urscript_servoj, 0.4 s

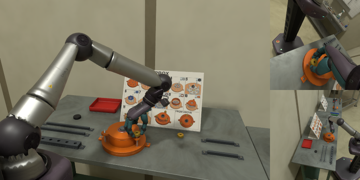R joints 6 58 -47 79 -137 -100 -3, 438 -214 90, 1 0 -100, -53 85 0, 25, tips 15 27 125, 24 66 126, 6 67 126, -10 40 66, -22 39 59. Torso joints 716. Base. Camera -298 -445 586, 89 29 -36, 30 -95 -1
servoj([0.1084, 1.0049, -0.8272, 1.3773, -2.3885, -1.7372, -0.0447])
rq_move(190)
set_thumb([0.015, 0.027, 0.125])
set_index([0.024, 0.066, 0.126])
set_middle([0.006, 0.067, 0.126])
set_ring([-0.010, 0.040, 0.066])
set_little([-0.022, 0.039, 0.059])
set_torso([0.716])
set_base([0.000, 0.000, 0.0000])

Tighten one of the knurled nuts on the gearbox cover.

servoj([0.1393, 0.9871, -0.8505, 1.4369, -2.2352, -1.7160, 0.1598])
rq_move(237)
set_thumb([0.017, 0.045, 0.120])
set_index([0.023, 0.057, 0.123])
set_middle([0.006, 0.057, 0.122])
set_ring([-0.010, 0.040, 0.063])
set_little([-0.021, 0.040, 0.057])
set_base([0.000, 0.000, 0.0001])
